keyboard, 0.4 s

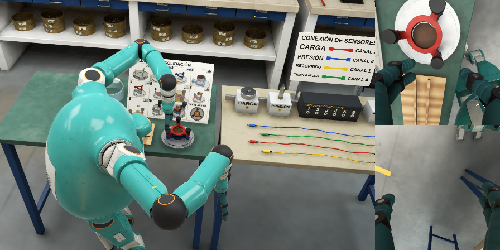R 144 1099 837, 0 100 0, -42 0 91, 126, tips 0 -75 146, 12 74 147, -12 74 147. L -42 1138 1295, 1 100 4, -4 4 -100, 66, tips 0 42 145, 12 -41 146, -12 -41 146. Base. Camera 1260, 3 66 75, 100 -4 0

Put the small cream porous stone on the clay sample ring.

L> a5 r56 w26 k1 q8 z2
